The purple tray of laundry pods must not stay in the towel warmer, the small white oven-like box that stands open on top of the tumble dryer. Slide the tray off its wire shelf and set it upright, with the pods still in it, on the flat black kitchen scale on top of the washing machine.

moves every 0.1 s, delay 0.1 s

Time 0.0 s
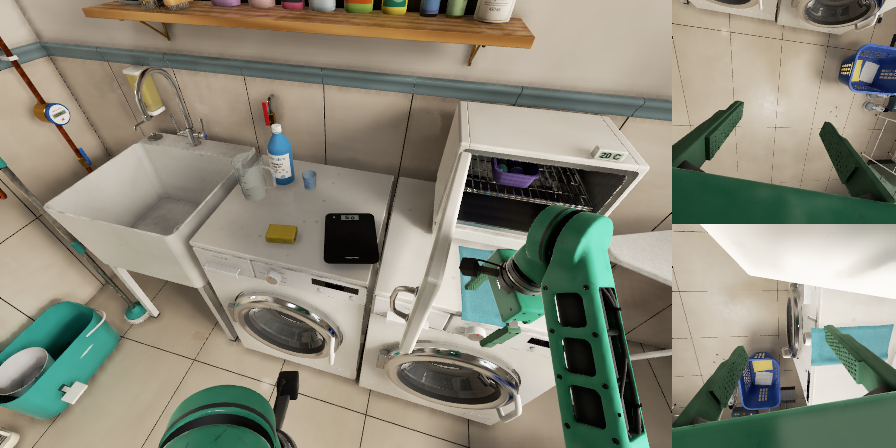C545 R568638324489599511503489599104e576617232 L487633262515599506590489459104e487610173

hold
L495495503500496501500
R500500499 L488487507501489502500
R501500498 L481479512502484504500
R501500497 L478477514503481504500
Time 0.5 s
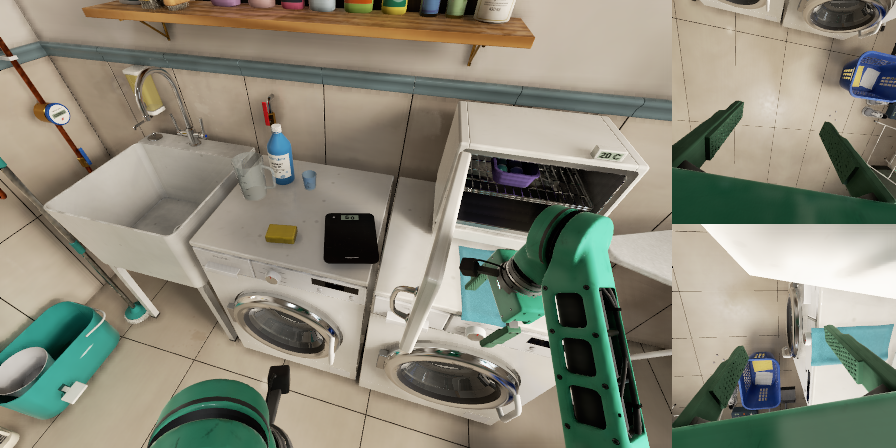C545 R569638324489599511503489599104e576617232 L484630264513599508594491467104e487609174

R501500496 L477476514503480504500
R501500497 L477476514504479504500
R501500496 L477474514504479504500e496493514
R502500496 L478475514504480503500
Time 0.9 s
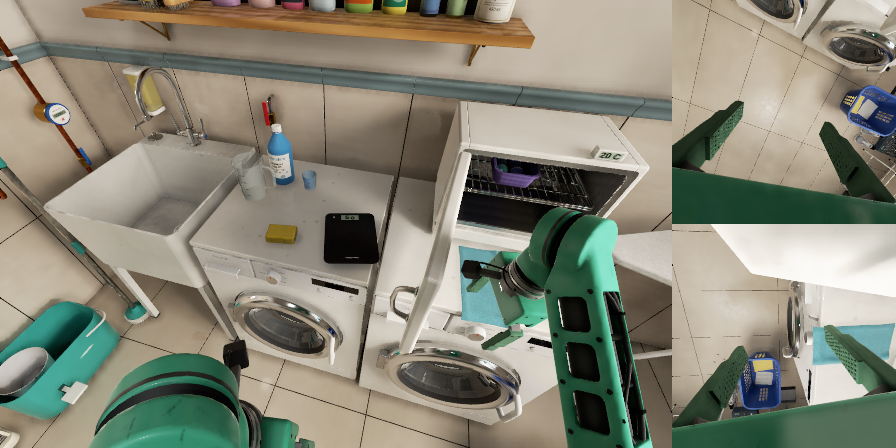C545 R569638323489599511503489599104e576617231 L475620269504599514600497492104e485605178

R502500496 L477475514505480503500
R501500497 L477475514505480503500
R501500497 L477475514506480503500
R501500498 L477474515506481502500
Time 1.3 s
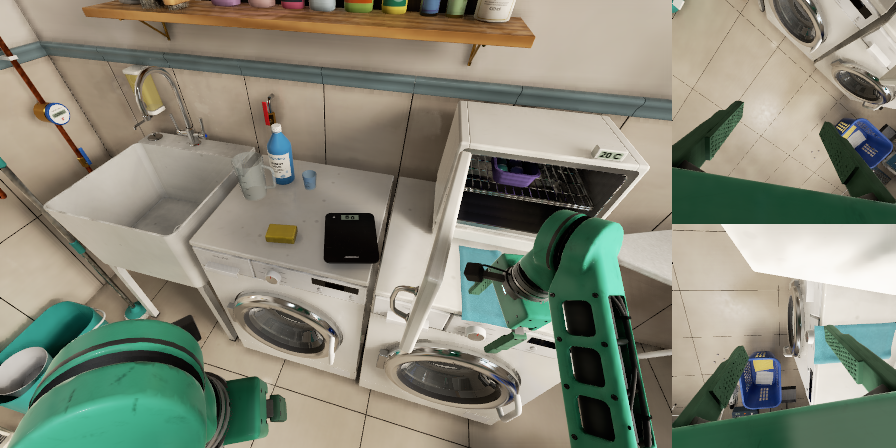C545 R569637321489599511503489599104e576617230 L466611274496598520598500520104e484602184

L477475514507481502500
R500500499501500500500 L477475514507480501500
R500500500 L478475514507480501500
R500500500502500500500 L477474514508480501500
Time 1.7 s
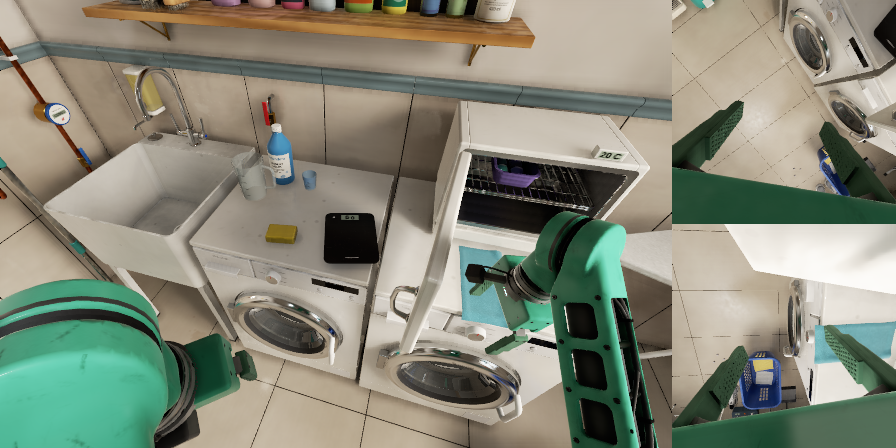C545 R570637321489599512503488599104e576617229 L457601280488596526590499544104e482598189

L477474514508481501500
R500500500501500499500 L477475514508481500500
R500500500501500499500 L477474514509481500500
R500500501 L477474514509481500500
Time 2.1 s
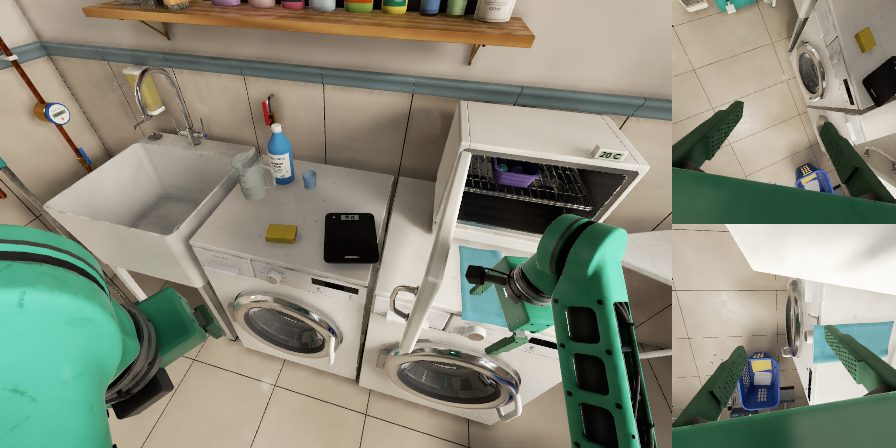C545 R570637321490599513503487599104e576618228 L448591285480593532575493566104e479594194

L480477512509484500500
R500500500501501500500 L484482510507487500500
R500500500 L490489506505492500500
hold
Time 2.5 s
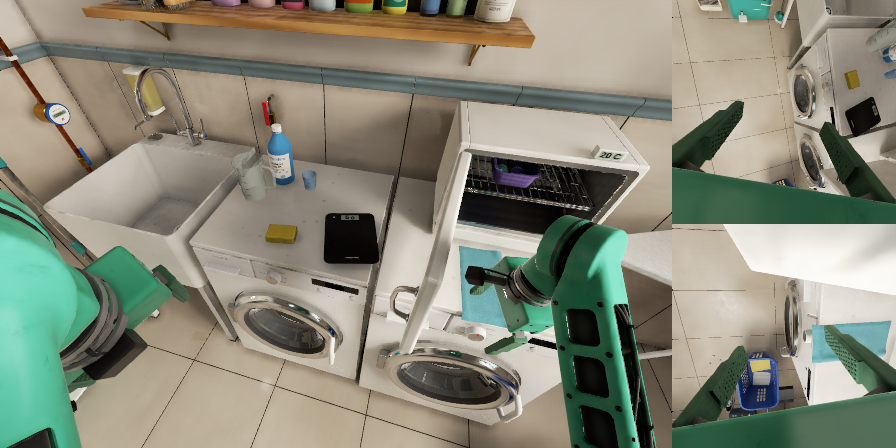C545 R570637321490598515503485599104e576619228 L441583290474589536560486578104e477590199

L499498500
hold
L500500500500500500500
hold
B500498495
B501496486
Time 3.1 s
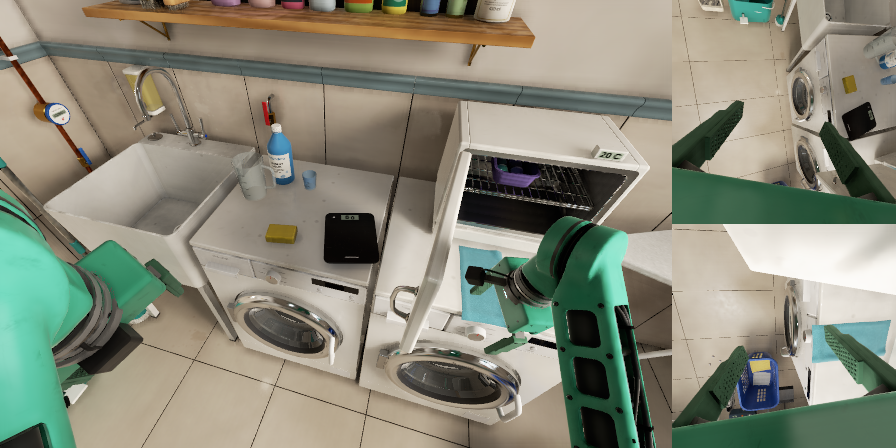C545 R570637321490598515503485599104e576619228 L441582290473589537559485579104e476590199

B502492476
B502489467
B502486459
B502484451
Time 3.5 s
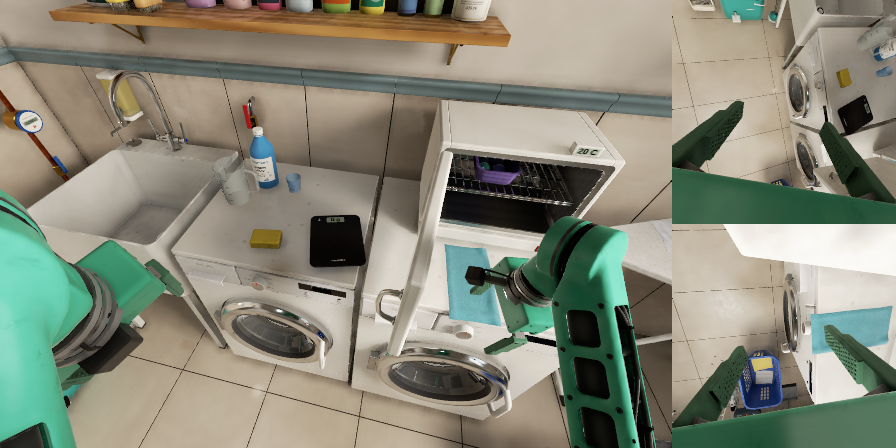C545 R570637321490598515503485599104e576619228 L441582290473589537559485579104e477590199

B503481442
B503479435
B503477430
B503476425
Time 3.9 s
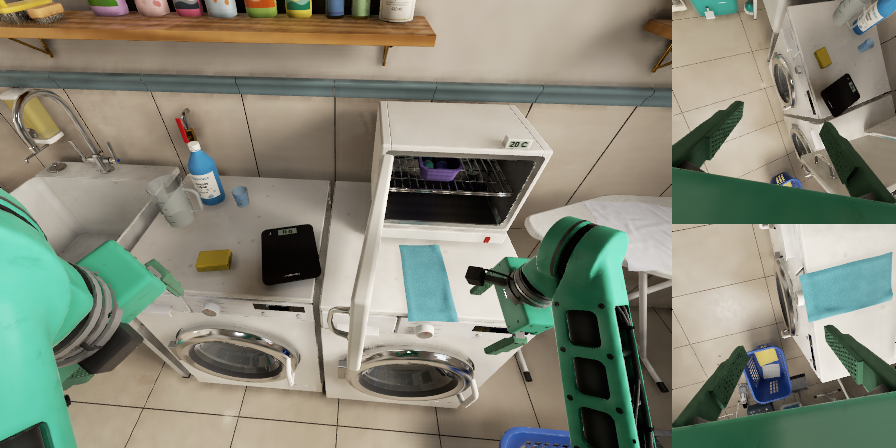C545 R570637321490598515503485599104e576619227 L441582290473589537559485579104e477590199

B503474420
B503473418
B503472415
B503472415
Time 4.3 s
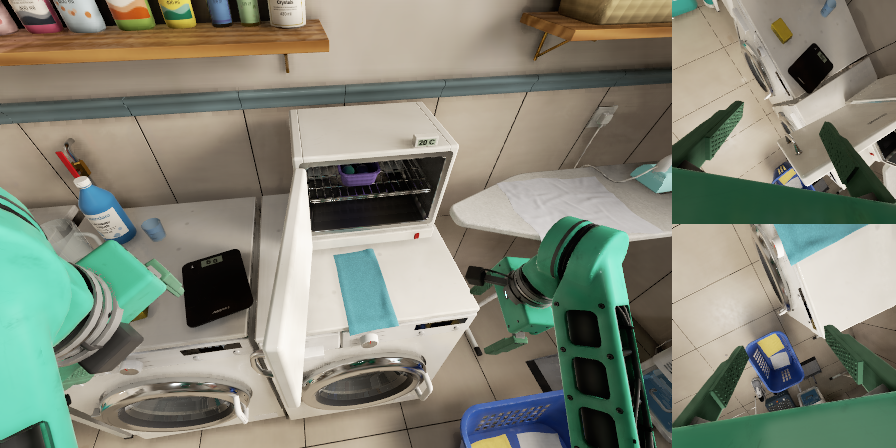C545 R570637321490598515503485599104e576619228 L441582290473589537559485579104e477590199

B503472414
B503473415
B503474419
B503475423
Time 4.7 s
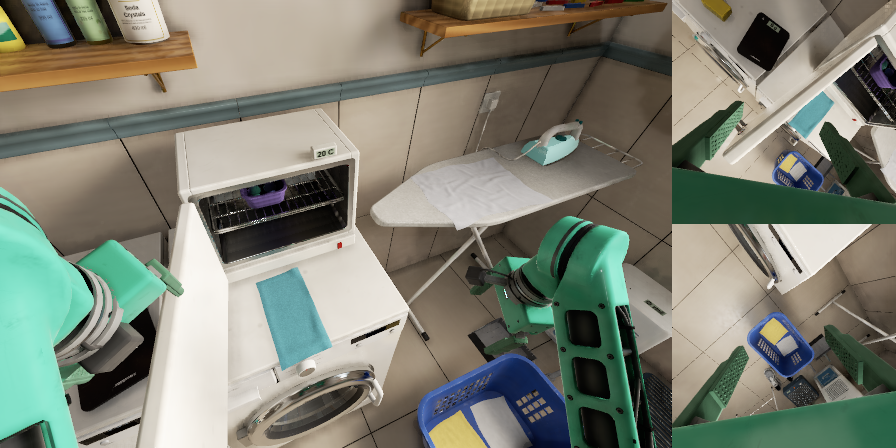C545 R570637321490598515503485599104e576619227 L441582290473589537559485579104e476590199

B503476426
B503478431
B503480437
B503482444
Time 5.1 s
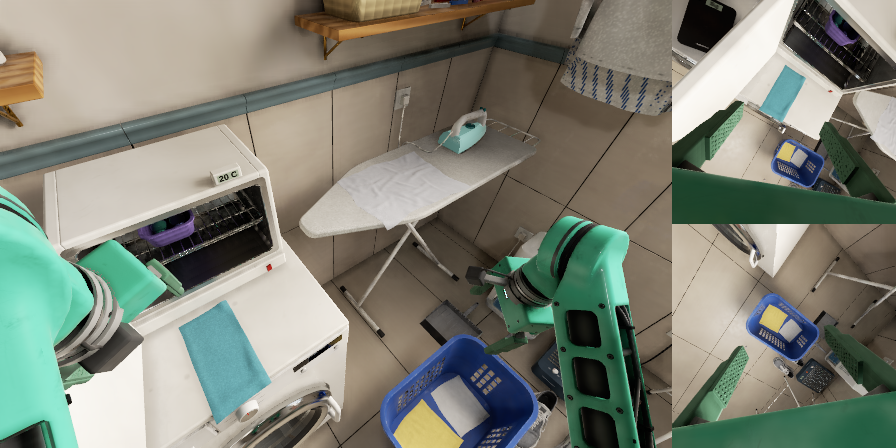C545 R570637321490598515503485599104e576619227 L441582290473589537559485579104e476590199

B503484453
B502487461
B501490469
B501493478
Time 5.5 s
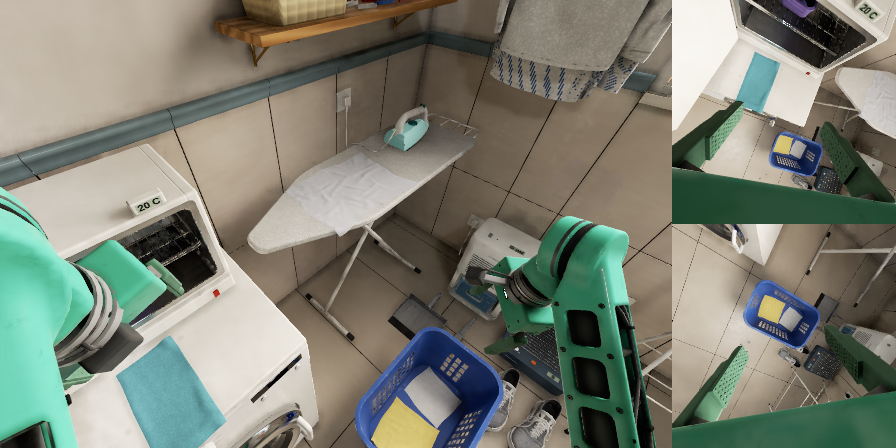C545 R570637321490598515503485599104e576619227 L441582290473589537559485579104e476590199

B501496488
hold
hold
hold
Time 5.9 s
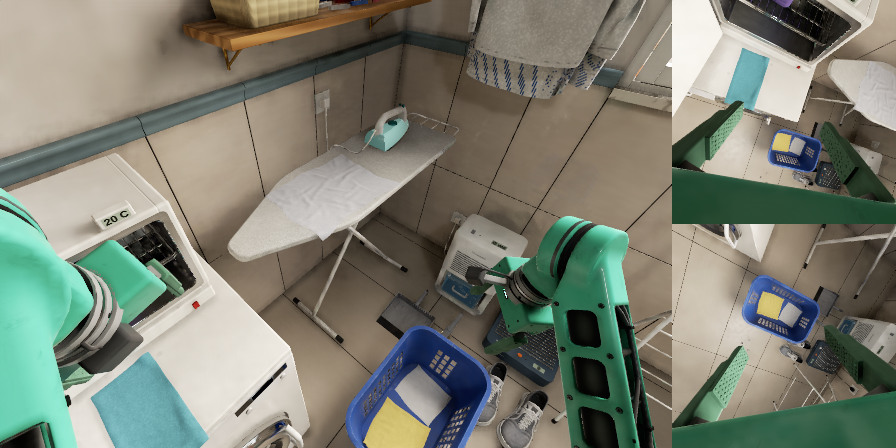C545 R570637321490598515503485599104e576619227 L441582290473589537559485579104e476590199

hold
hold
L490507504504493500500
L479516508508486499500
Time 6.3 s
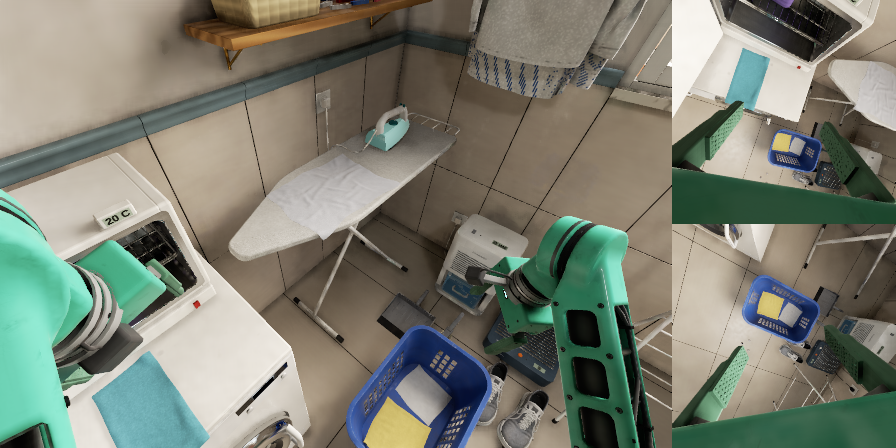C545 R570637321490598515503485599104e576619228 L441582290473589537559485579104e476590199

L467527513512479498500
L461530515516475497500
L456532516519472496500
L456533516520472496500
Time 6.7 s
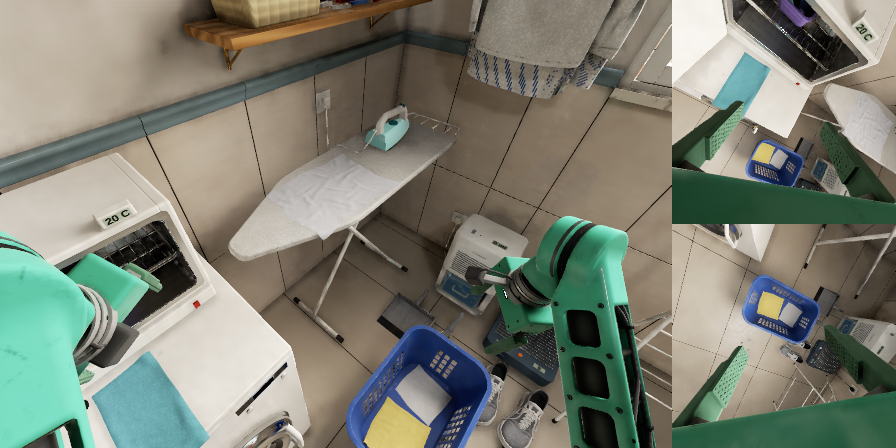C545 R570637321490598515503485599104e576619228 L430590294466584542538472588104e474598199

L456532516521473496500
L456533517522474496500
L456532517523475495500
L455533517524476494500
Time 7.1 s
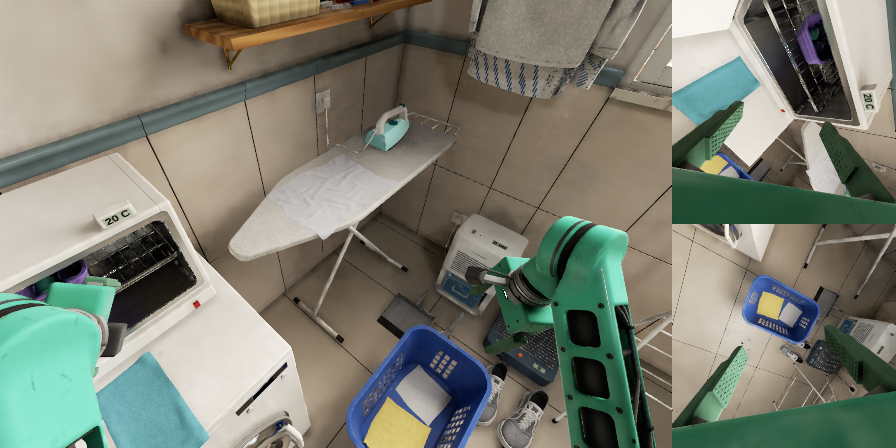C545 R570637321490598515503485599104e576619228 L413603300454574549503447584104e472607196

L456532516525477494500
L458531515525478494500
L462528514523481494500
L468524512520485495500
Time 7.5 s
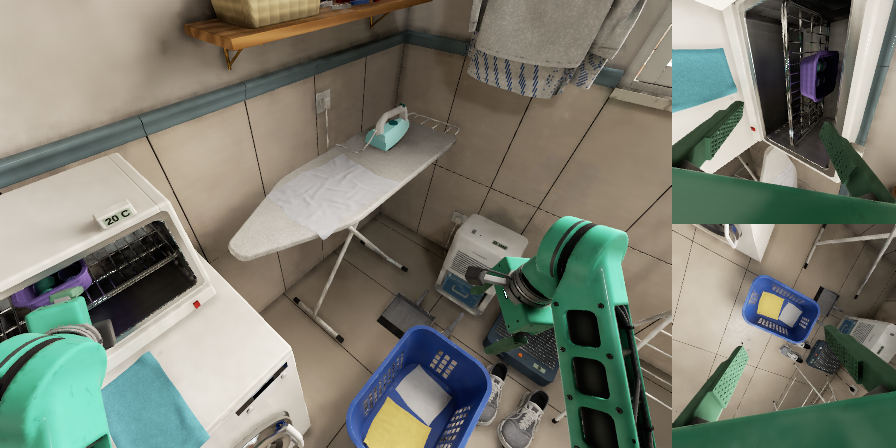C545 R570637321490598515503485599104e576619228 L396615306443562554475424560104e470614194

L476517509515489496500
L485513506511492497500
L492505504
hold
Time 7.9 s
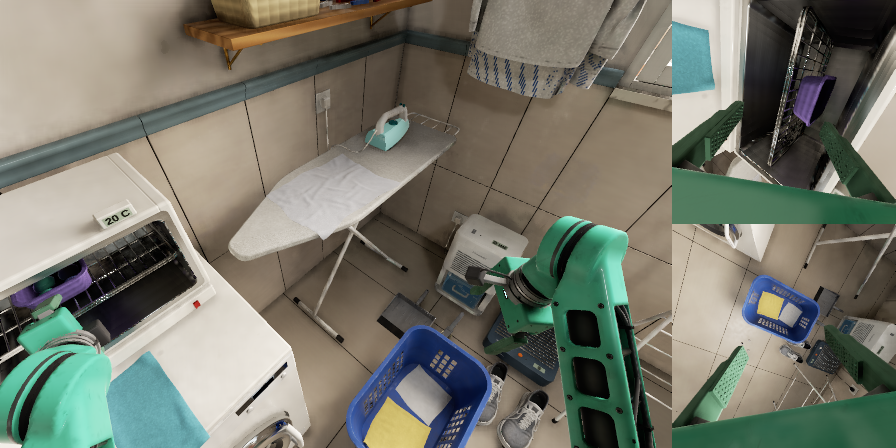C545 R570637321490598515503485599104e576619228 L386623310438554557462416538104e468616194

hold
hold
L490505508
L480509517
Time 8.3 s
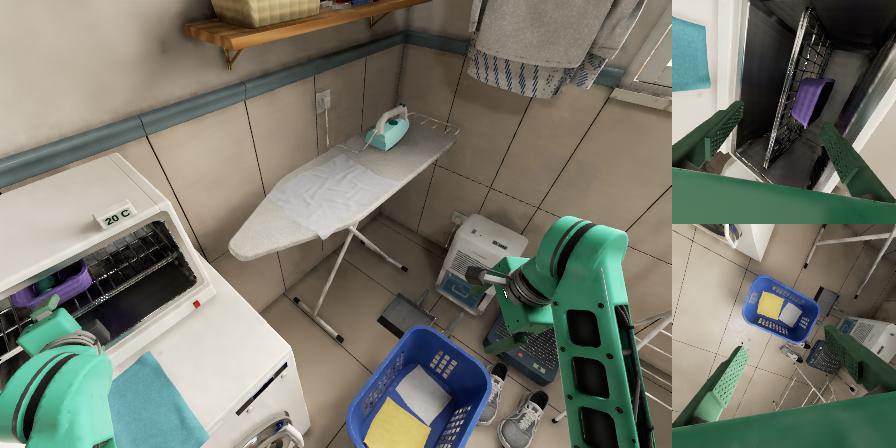C545 R570637321490598515503485599104e576619228 L385623311437553557461415536104e468616194

L472512524
L472511525
L476513521
L480513518
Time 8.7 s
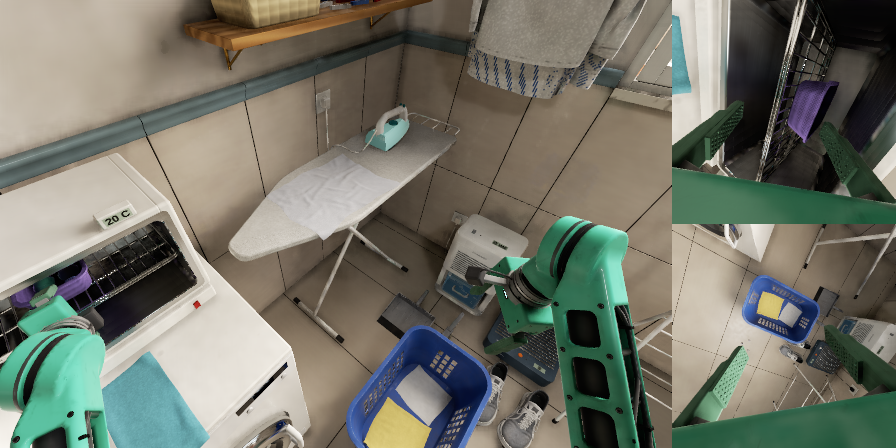C545 R570637321490598515503485599104e576619228 L375628319437553557461415536104e462611201

L483512516
L485513515
L486512513
L489511510
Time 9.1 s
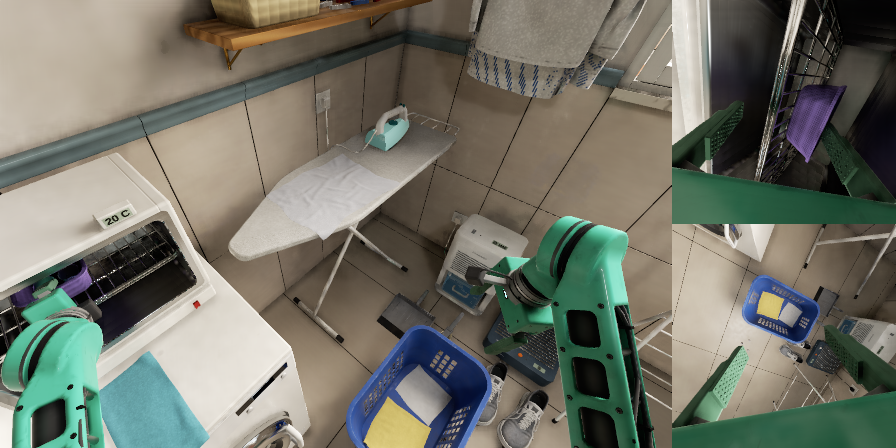C545 R570637321490598515503485599104e576619228 L368633325437553557461415536104e457605207

L499506500
L510503490
L519502483
L522501481
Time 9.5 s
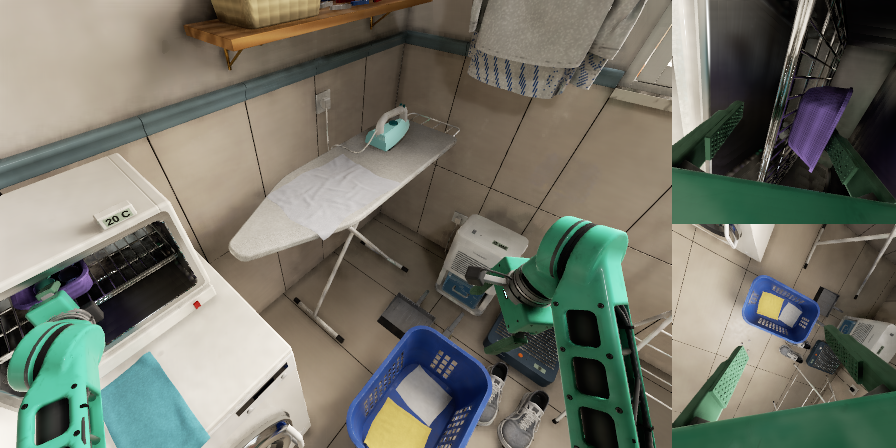C545 R570637321490598515503485599104e576619228 L369635325437553557461415536104e457605208

L522497481
L522491480
L522483480
L523479479499501500494
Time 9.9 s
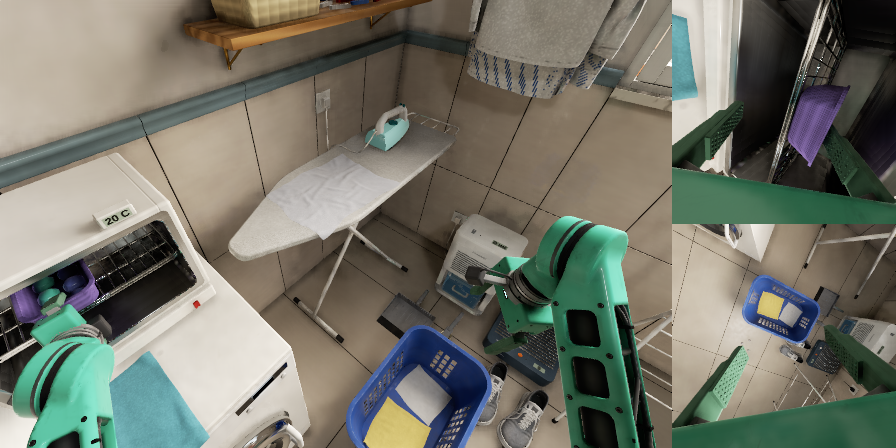C545 R570637321490598515503485599104e576619228 L377633317437553557461415536104e463613200

L522482479496504503500
L520487481491509507482
L514491484484514512500
L509490487480519516470
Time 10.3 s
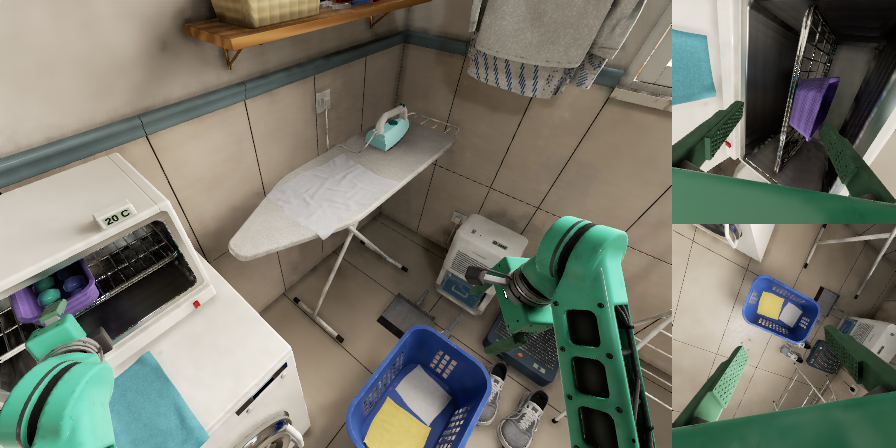C545 R570637321490598515503485599104e576619228 L385627309438553558469416545103e468617193

L502489488478521518500
L497487488478523518471
L493485488479523518500
L489484489479523518478
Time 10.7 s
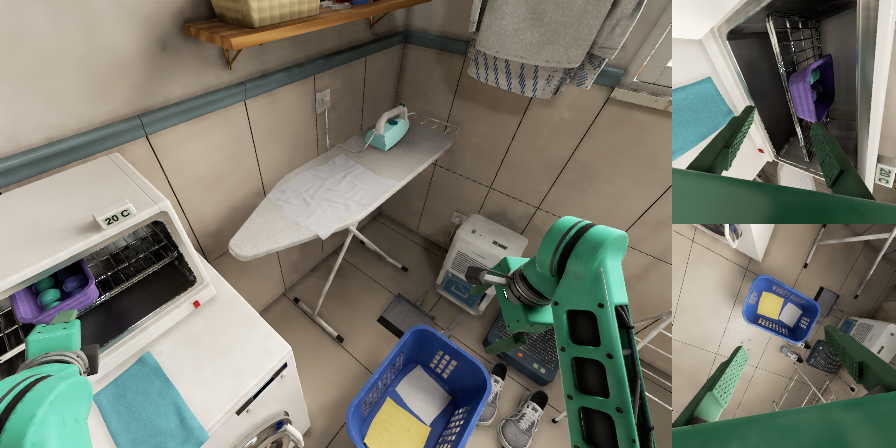C545 R570637321490598515503485599104e576619228 L386622305442556559504430571070e468617190

L487483489479523519500
L484481490480523519484
L482479491480524519500
L480479491481523518487
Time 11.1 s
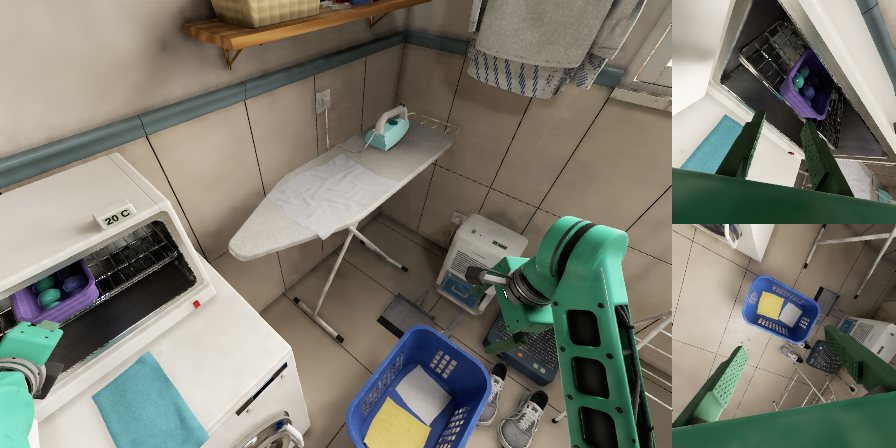C545 R570637321490598515503485599104e576619228 L381616300446558560542457580044e465615190

L482482493484519515500
L486487495489514511500
L493493497494508507500
L497497498497504503500
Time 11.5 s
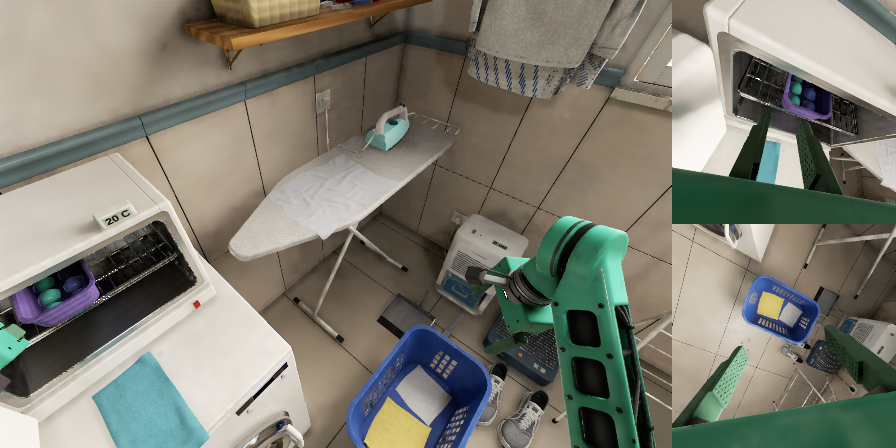C545 R570637321490598515503485599104e576619228 L375610298449561561566482573035e460611191

L500499500
hold
hold
L493505508
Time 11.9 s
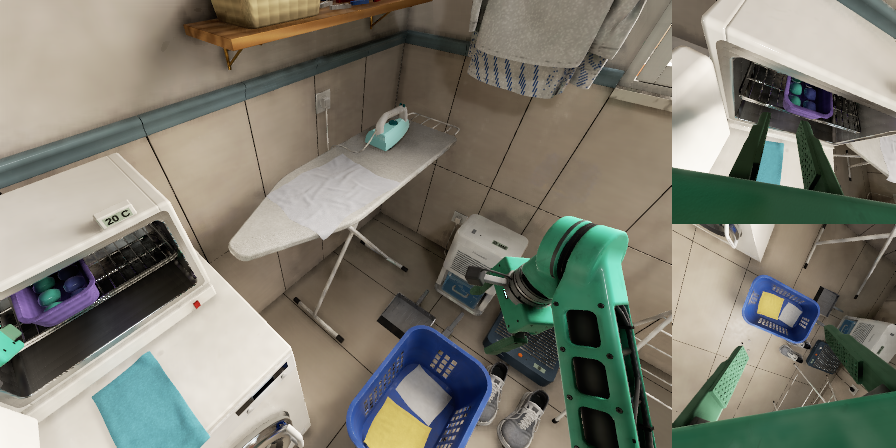C545 R570637321490598515503485599104e576619228 L374609298450561561568484572035e459610192

L486509517500502500500
L479512524
L478512526501502500500
L481514523
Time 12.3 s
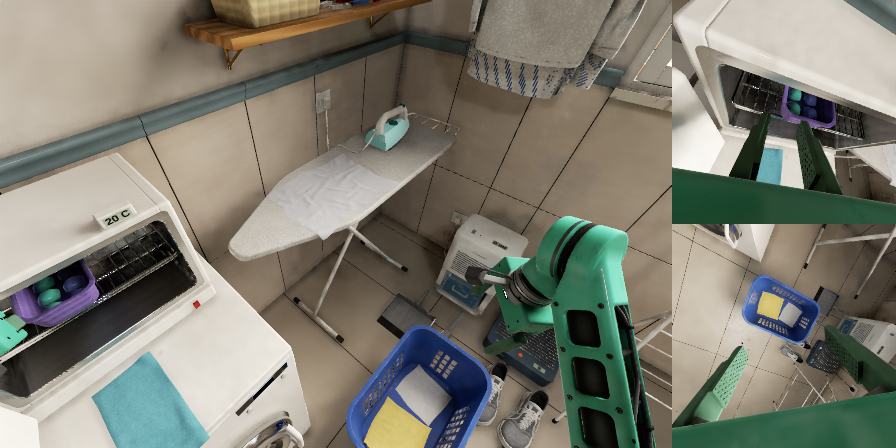C545 R570637321490598515503485599104e576619228 L369612304451561562569484571035e456608195

L485513520500501500500
L487513517
L488513515
L489514514
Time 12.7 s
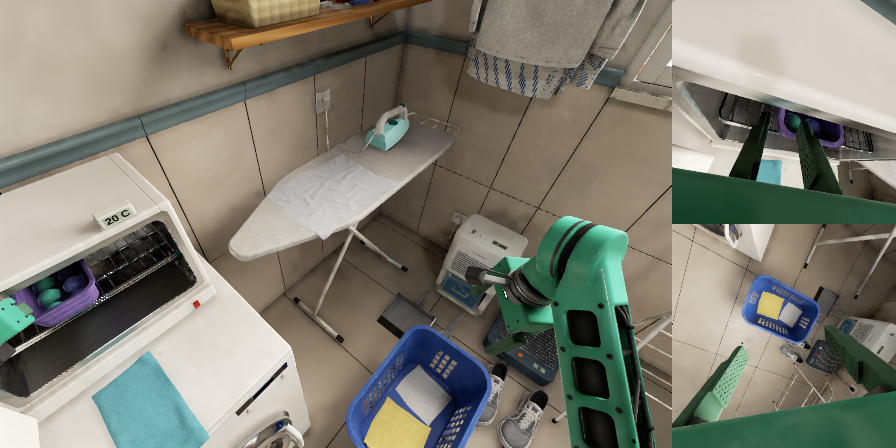C545 R570637321490598515503485599104e576619228 L363618312452561563570484570035e451603201

L490514513
L490514514
L490514514500500500486
L491512512
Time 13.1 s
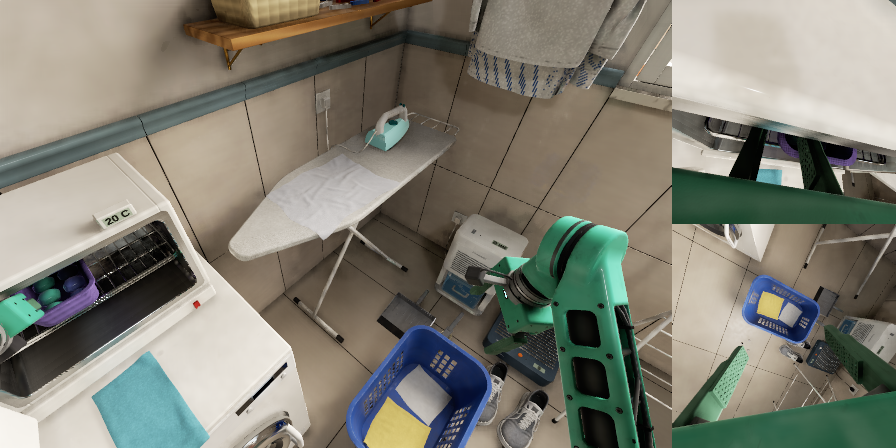C545 R570637321490598515503485599104e576619228 L358623317452561563570484570035e448599204

L492511510
L495506506
hold
L500500500
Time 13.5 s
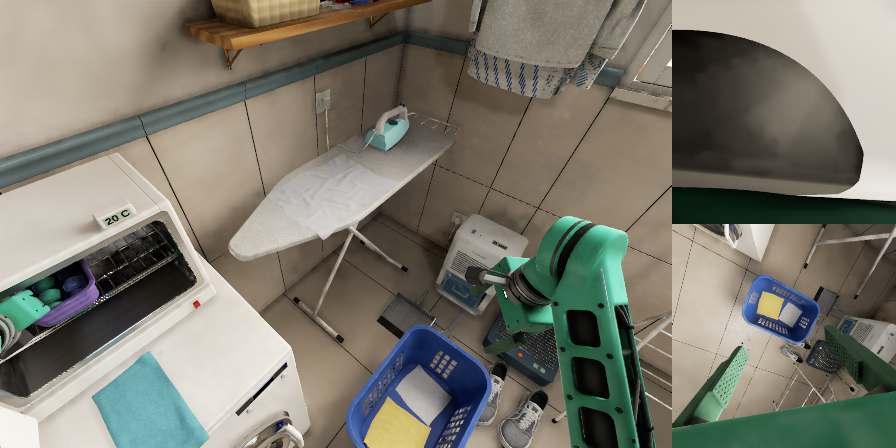C545 R570637321490598515503485599104e576619228 L356626321452561563570484570021e446595208

L500500500501500500480
hold
hold
hold
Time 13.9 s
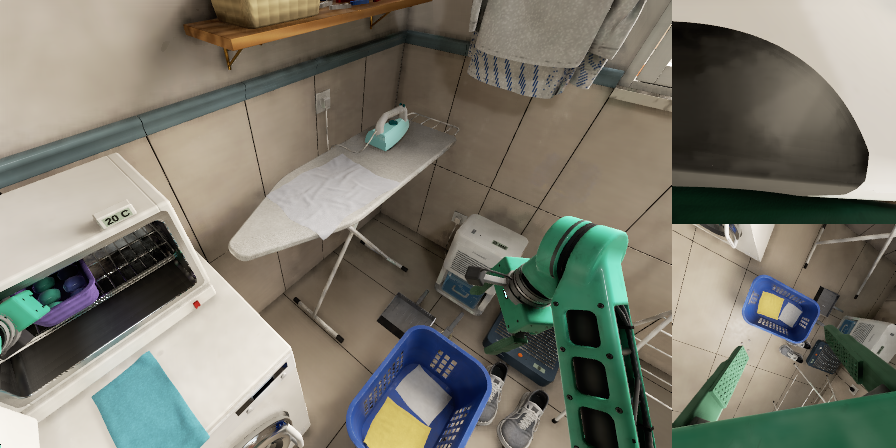C545 R570637321490598515503485599104e576619228 L356626321452561563570483570005e446595208

hold
hold
L501499499
L502495498500500500500
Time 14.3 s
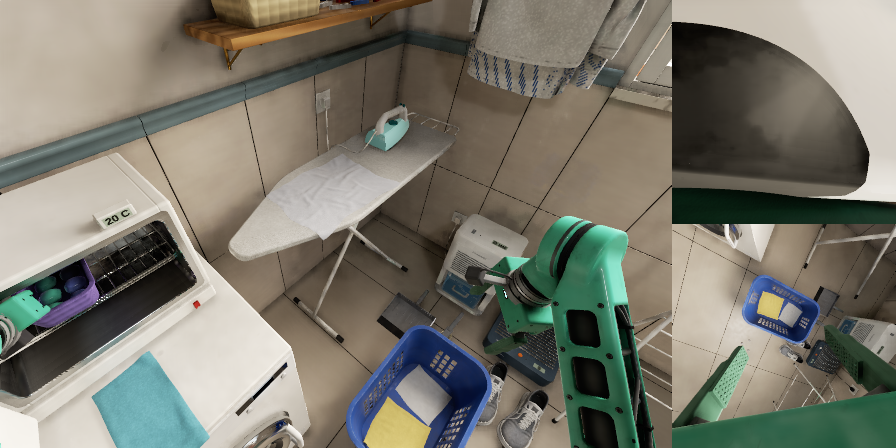C545 R570637321490598515503485599104e576619228 L356626321452561563570483570004e446595208

L503490498
L502490499
hold
hold
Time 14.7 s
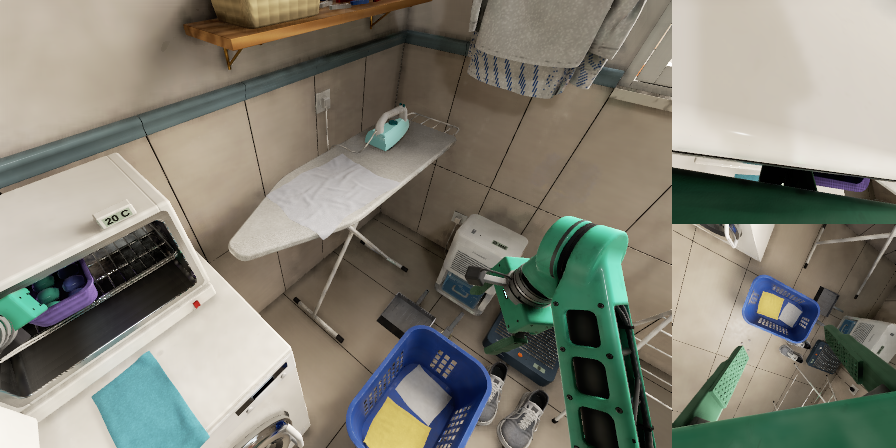C545 R570637321490598515503485599104e576619228 L357624320452561563570484570004e446596207

L499498500
hold
L503498497
L510499491
L519500483
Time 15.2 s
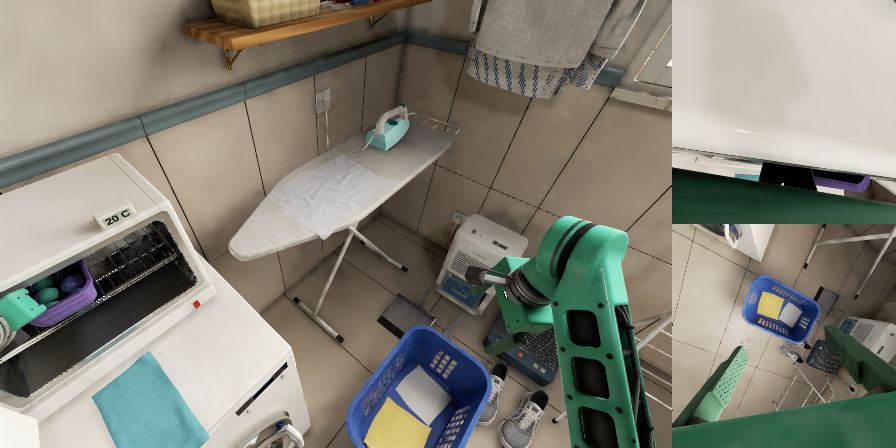C545 R570637321490598515503485599104e576619228 L357623319452561563570484570004e446596207

L528500475
L534499470
L537498467
L537499466
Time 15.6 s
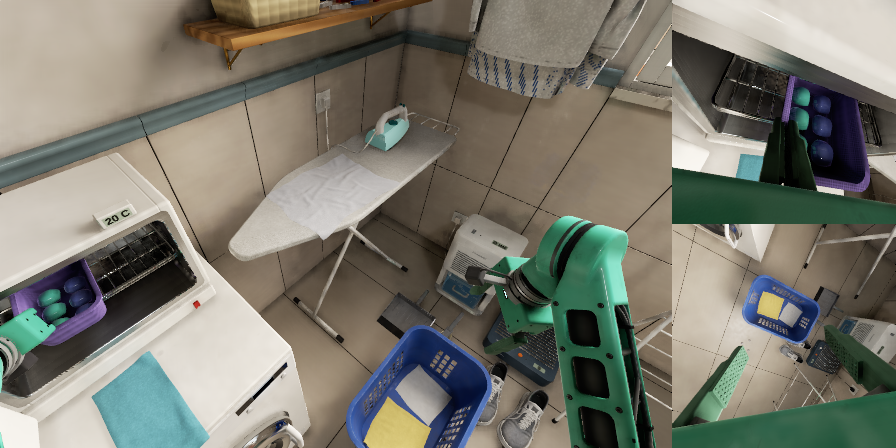C545 R570637321490598515503485599104e576619228 L368623310452561563570484570004e454607199

L537498466
L536496467501499500500
L534492467501496500500
L527480470500494500500
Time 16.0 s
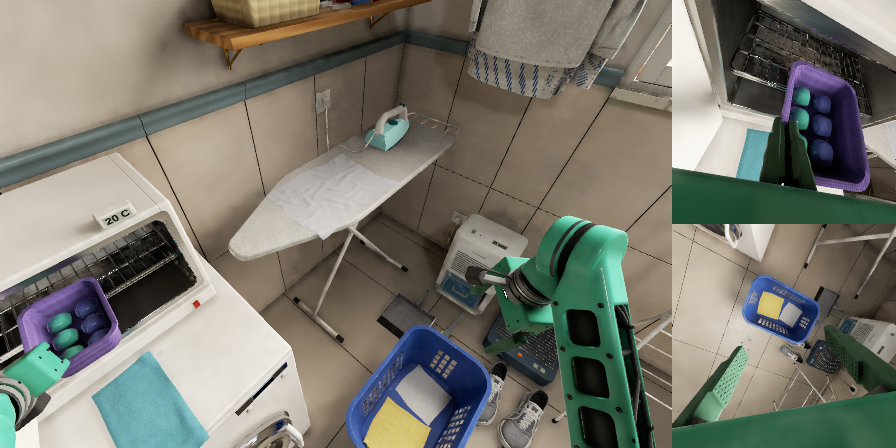C545 R570637321490598515503485599104e576619228 L382622297451560563569483570004e464617187

L519462474500492500500
L510446480500492500500
L505440483500492499500
L502441486500494499500
